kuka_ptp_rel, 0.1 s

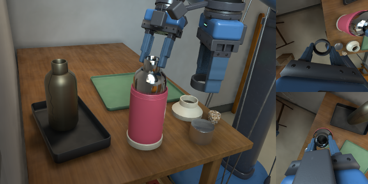R joints -23 20 86 0 -80 0, 601 9 248, 39 17 -90, 40 -92 0, 43. L joints -3 30 77 0 -107 149, 608 186 268, 0 0 -100, -56 -83 -1, 54. Torso joints 845. Base. Camera 1001 454 461, -56 -69 -46, -80 60 7

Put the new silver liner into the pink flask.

R: PTP_REL {A1 -0.03, A2 -0.13, A3 -1.24, A4 0.00, A5 1.37, A6 0.02}
R: GRIP(32.9)
L: GRIP(44.0)
